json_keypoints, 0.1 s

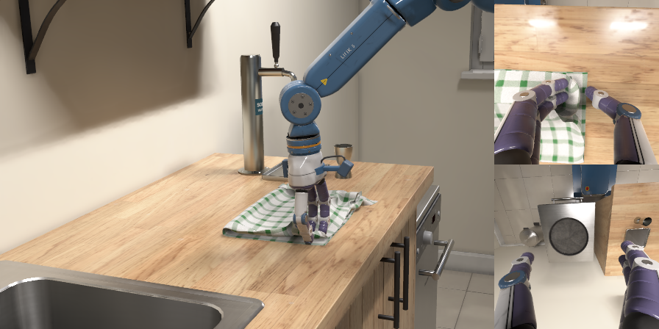R 532 -234 1334, 0 0 -100, 0 100 0, 126, tips 0 -75 146, 12 74 147, -12 74 147. L 460 599 932, -7 -4 -100, 2 100 -4, 24, tips 0 21 145, 12 -20 146, -12 -20 147. Camera 76 1709 1340, 40 -88 -23, -91 -41 -4
{"right": {"points": [532.7, -233.9, 1453.8, 532.6, -306.9, 1333.8, 532.2, -160.8, 1333.8], "thumb": [0.0, -74.9, 145.6], "index": [11.5, 73.6, 146.7], "middle": [-11.5, 73.6, 146.7]}, "left": {"points": [468.2, 603.8, 1051.5, 460.3, 621.0, 930.9, 459.6, 576.6, 932.8], "thumb": [0.0, 21.3, 145.4], "index": [11.5, -20.5, 146.4], "middle": [-11.5, -20.0, 146.8]}}

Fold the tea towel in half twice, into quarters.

{"right": {"points": [532.8, -233.7, 1453.8, 532.6, -306.7, 1333.8, 532.3, -160.6, 1333.8]}, "left": {"points": [466.9, 606.4, 1051.2, 459.6, 625.3, 930.9, 458.7, 581.5, 932.1], "thumb": [0.0, 21.4, 145.1], "index": [11.5, -20.3, 146.4], "middle": [-11.5, -19.0, 146.7]}}
